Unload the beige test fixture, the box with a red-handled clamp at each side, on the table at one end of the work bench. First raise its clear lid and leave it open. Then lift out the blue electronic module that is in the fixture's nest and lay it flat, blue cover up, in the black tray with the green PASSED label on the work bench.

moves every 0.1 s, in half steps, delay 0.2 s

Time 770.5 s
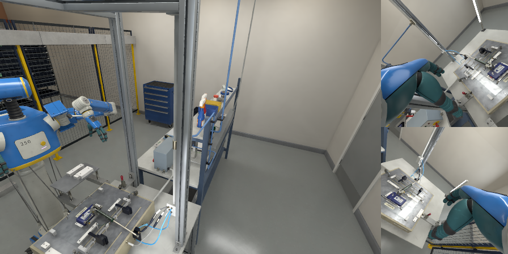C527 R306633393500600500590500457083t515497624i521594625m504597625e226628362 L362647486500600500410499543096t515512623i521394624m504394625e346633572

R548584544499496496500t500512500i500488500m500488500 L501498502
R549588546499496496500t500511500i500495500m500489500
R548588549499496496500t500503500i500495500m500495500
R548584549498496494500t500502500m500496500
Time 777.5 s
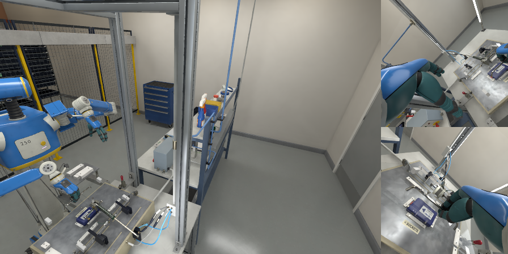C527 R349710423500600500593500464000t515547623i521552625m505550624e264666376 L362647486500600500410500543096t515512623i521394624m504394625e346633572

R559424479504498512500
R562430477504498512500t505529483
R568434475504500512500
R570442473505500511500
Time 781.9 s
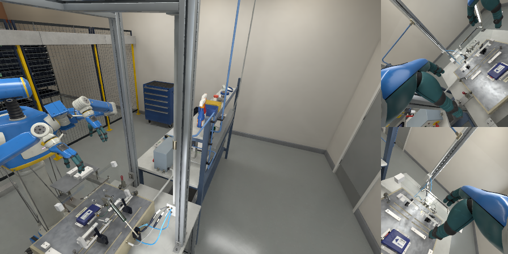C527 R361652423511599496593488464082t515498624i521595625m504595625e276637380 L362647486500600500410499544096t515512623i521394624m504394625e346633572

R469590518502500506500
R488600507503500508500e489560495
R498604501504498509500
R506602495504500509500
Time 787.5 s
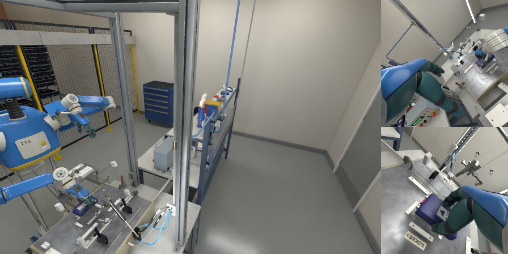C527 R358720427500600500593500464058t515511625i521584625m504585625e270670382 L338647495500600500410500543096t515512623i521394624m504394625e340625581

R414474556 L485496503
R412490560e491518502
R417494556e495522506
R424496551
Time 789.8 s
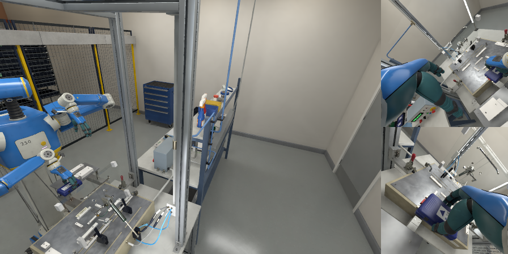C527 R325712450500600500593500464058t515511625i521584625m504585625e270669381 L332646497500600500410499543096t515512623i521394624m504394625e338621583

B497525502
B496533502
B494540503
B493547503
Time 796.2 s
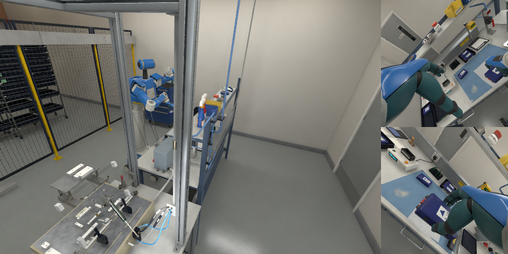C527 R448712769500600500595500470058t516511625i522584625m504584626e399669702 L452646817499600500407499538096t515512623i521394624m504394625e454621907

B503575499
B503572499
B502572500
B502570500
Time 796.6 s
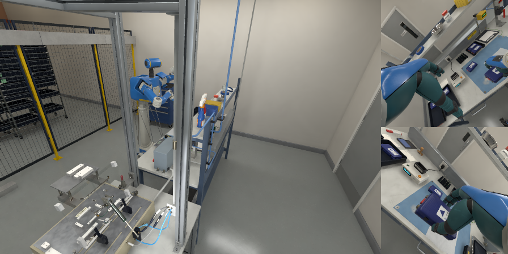C527 R461712799500600500595500470058t516511625i522584625m504584626e412669731 L465646847499600500407499538096t515512623i521394624m504394625e467621936

B502568500
B502565500
B502565500
B502561499
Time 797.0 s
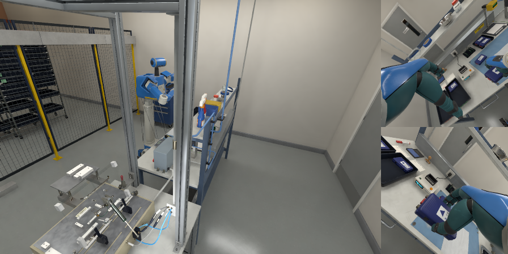C527 R475712830500600500595500470058t516511625i522584625m504584626e423669757 L479646878499600500407499538096t515512623i521394624m504394625e479621963

B502559499
B502556500
B502554500
B502551500
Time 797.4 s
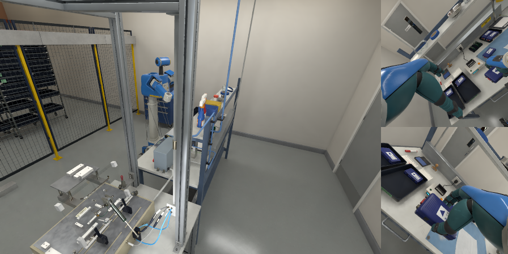C527 R485712853500600500595500470058t516511625i522584625m504584626e434669781 L490646901499600500408499538096t515512623i521394624m504394625e490621987

B501549500
B501545500
B501542500
B501537500
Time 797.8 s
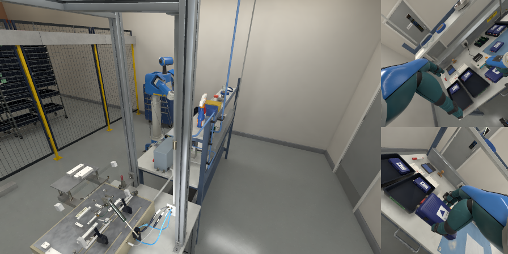C527 R494712873500600500595500470058t516511625i522584625m504584626e443669801 L499646921499600500408499538096t515512623i521394624m504394625e499621999

B501534499
B501531499
B501528500
B501525500
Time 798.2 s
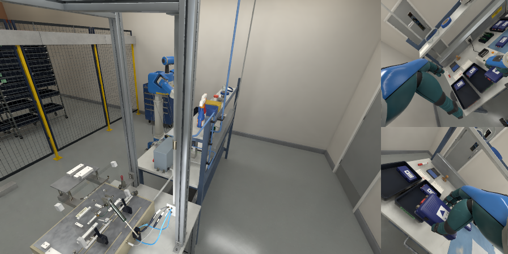C527 R501712888500600499595500470058t516511625i522584625m504584626e449669816 L505646936499600500408499538096t515512623i521394624m504394625e506621999

B501521500
B501518500
B500513500
B500510500
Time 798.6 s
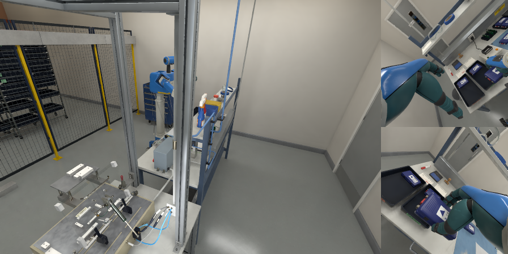C527 R505712897500600500595500469058t516511625i522584625m504584626e454669825 L510646945499600500408499538096t515512623i521394624m504394625e510621999

B500506500
hold
hold
hold
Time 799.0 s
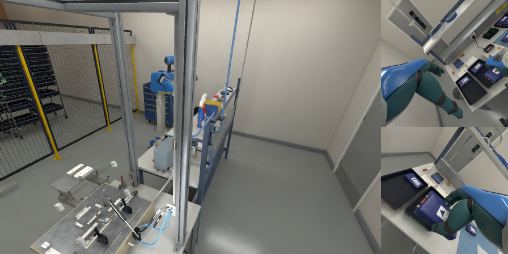C527 R507712902500600500595500470058t516511625i522584625m504584626e455669830 L512646950499600500408499538096t515512623i521394624m504394625e512621999

hold
hold
R501498502
R516508495
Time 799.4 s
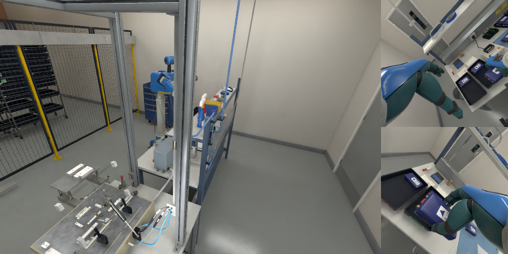C527 R507712901500600500595500469058t516511625i522584625m504584626e455669830 L511646949500600500408499538096t515512623i521394624m504394625e512621999

R535520487500502500500
R552532479
R561542478
R564552475502502499500
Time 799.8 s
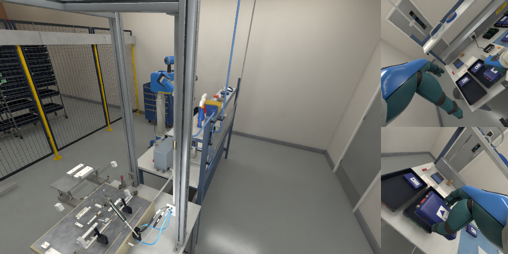C527 R511714900500600500595500469058t516511625i522584625m504584626e456669830 L511646950500600500408499538096t515512623i521394624m504394625e512621999

R562560477
R555568480500502497500
R545572484499502498500e501536522
R532570489
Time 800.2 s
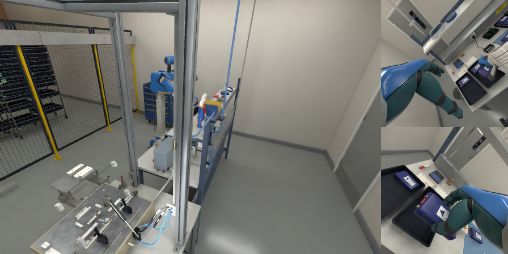C527 R524725896499600500595501468058t516511625i522584625m504584626e456671832 L512646949500600500408499538096t515512623i521394624m504394625e512621999

R520566493502502499500
R508552497
R502540499
R499520498
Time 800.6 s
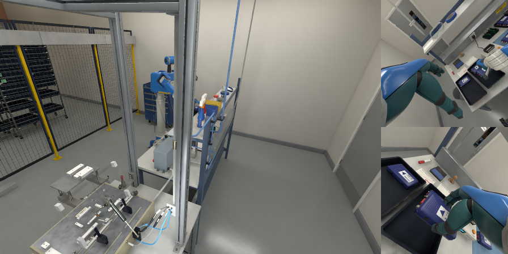C527 R531739893499600500594501467058t516511625i522584625m504584626e457678836 L511646949500600500408499538096t515512623i521394624m504394625e512621999

R497504500
hold
hold
hold
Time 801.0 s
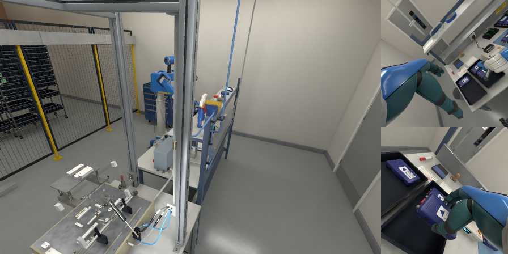C527 R533746893500600500594500466058t516511625i522584625m504584626e456680837 L511646949500600500408499538096t515512623i521394624m504394625e512621999

R497516500500498500500
R499536498
R497550500
R498550501499498498500
R498548501
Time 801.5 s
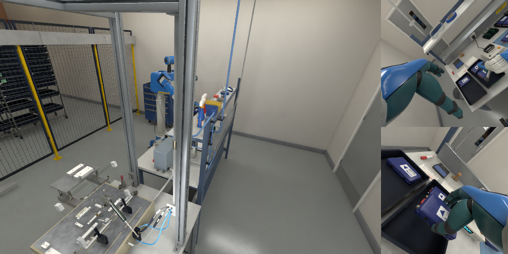C527 R533750893500600500594500467058t516511625i522584625m504584626e456682838 L511646949500600500408499538096t515512623i521394624m504394625e512621999

R497542500
R497536500
R497528500
R497522500
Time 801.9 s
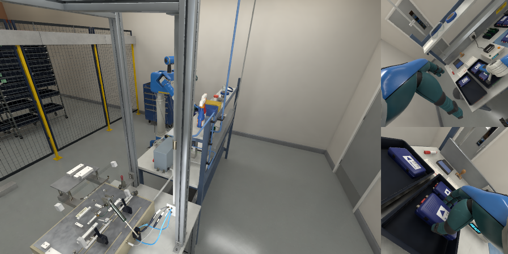C527 R533761893500600500595500468058t516511625i522584625m504584626e455686841 L511646949499600500408499538096t515512623i521394624m504394625e512621999

R497516500
R497506500
hold
hold
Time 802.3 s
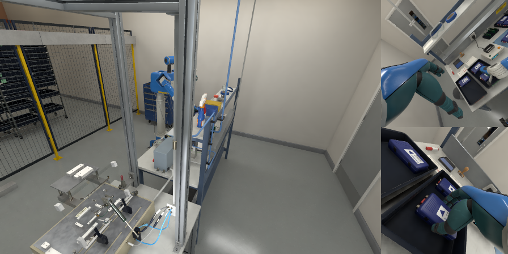C527 R533767893500600500595500468058t516511625i522584625m504584626e455689843 L511646949500600500408499538096t515512623i521394624m504394625e512621999

hold
R497500500t501519498i499487499m500492499
Rt500501500i500500501m500499500
Rt500498500i500502500m500502500
Rt500496500i500504500m500504500
Rt500488499i500510499m500510499
Rt500487499i500514499m500513499
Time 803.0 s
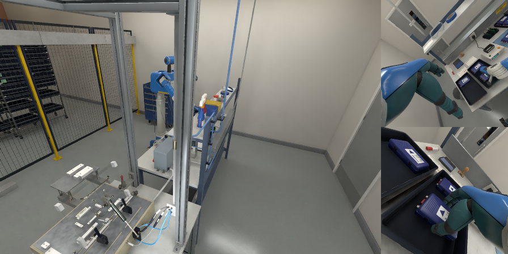C527 R533767893501600500595499468062t515509625i522586626m504586626e455689843 L511646949500600500408500538096t515512623i521394624m504394625e512621999

R499496498t500493500i500507500m500507500
Rt500499500i500499500m500499500
Rt500502500
hold
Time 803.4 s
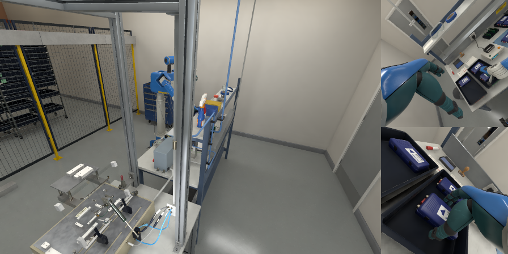C527 R533767893500600500595500468085t515498624i522598625m504597625e455689843 L511646949499600500408499538096t515512623i521394624m504394625e512621999

hold
hold
R497478500
R497456500
R497434500e503478480
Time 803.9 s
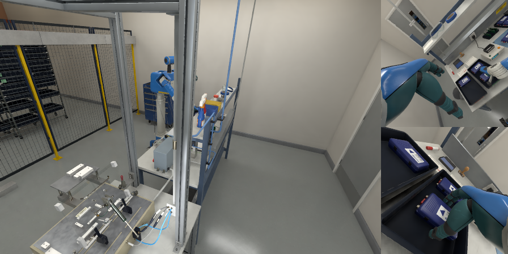C527 R533767893500600500595500468080t515499624i522595625m504594625e455689843 L511646949500600500408499538096t515512623i521394624m504394625e512621999

R494424499e502474479
R488412497
R474406495
R452414493
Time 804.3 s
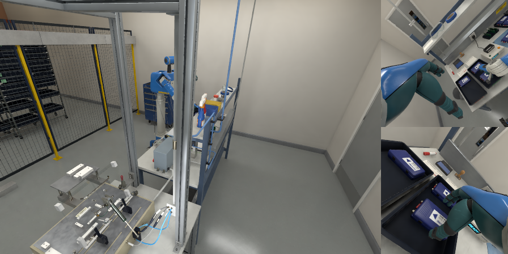C527 R533756893500600500595500468080t515499624i522595625m504594625e455685840 L511646949499600500408499538096t515512623i521394624m504394625e512621999

R437426489
R432438488
R437450489
R447460492
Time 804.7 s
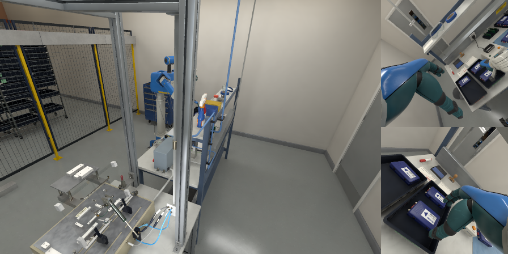C527 R526741892501600500595499468080t515499624i522595625m504594625e452677831 L512646949499600500408499538096t515512623i521394624m504394625e512621999

R460470492
R478484497
R492494499
hold
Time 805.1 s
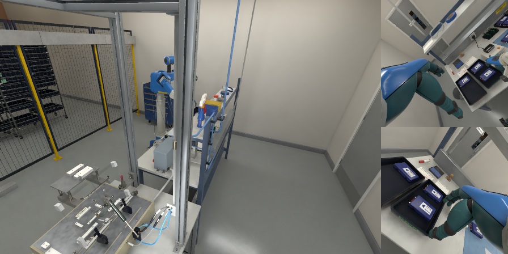C527 R514730890501600500595499468080t515499624i522595625m504594625e447673825 L511646949500600500408499538096t515512623i521394624m504394625e512621999

hold
hold
hold
hold
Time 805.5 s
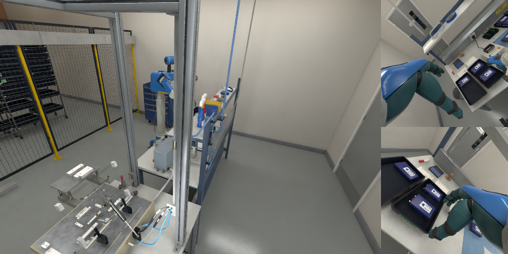C527 R513730890500600500595500468080t515499624i522595625m504594625e447672825 L511646949499600500408499538096t515512623i521394624m504394625e512621999

R498498501
hold
hold
hold
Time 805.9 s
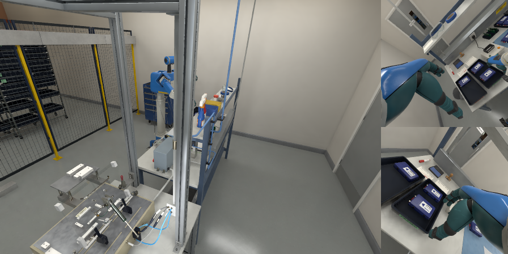C527 R513730890500600500595500468080t515499624i522595625m504594625e447673825 L511646949500600500408499538096t515512623i521394624m504394625e512621999

hold
hold
hold
hold
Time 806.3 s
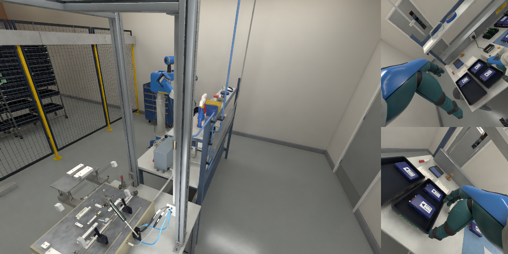C527 R513730890500600500595500468080t515499624i522595625m504594625e447673825 L511646949500600500408499538096t515512623i521394624m504394625e512621999

done
